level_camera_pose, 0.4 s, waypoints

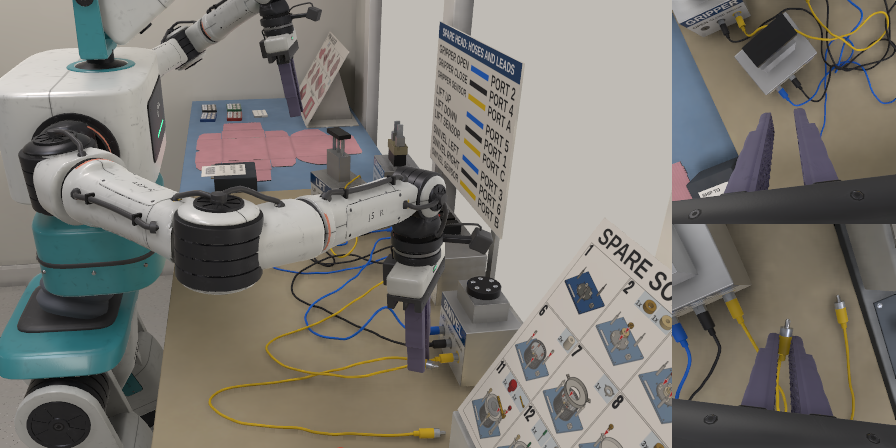R 124 584 770, 7 100 -3, -38 0 -93, 12. L -86 397 1419, 19 98 -2, -9 0 -100, 23. Base. Camera 1497, 0 43 90, 100 -1 0
R531646443507600497462500407012 L478599605519598498491500400023 B500500500

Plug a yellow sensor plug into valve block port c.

R533646479508600499490500400000
